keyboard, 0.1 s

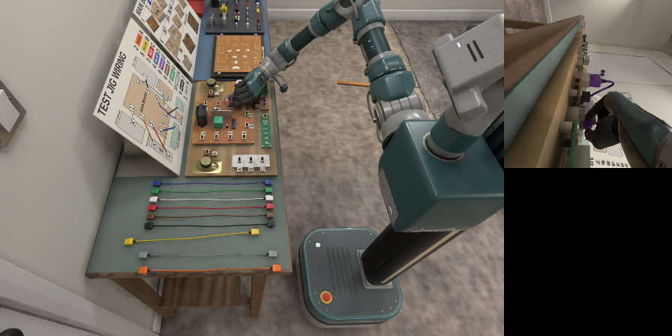R -57 733 793, -86 48 -17, 2 -29 -96, 1, tips 5 38 122, 16 63 127, 7 45 63, -10 43 56, -22 42 51. Base. Camera 1550, 1 82 57, 100 -1 0

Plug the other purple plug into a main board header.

> z2 index 0 1 -1
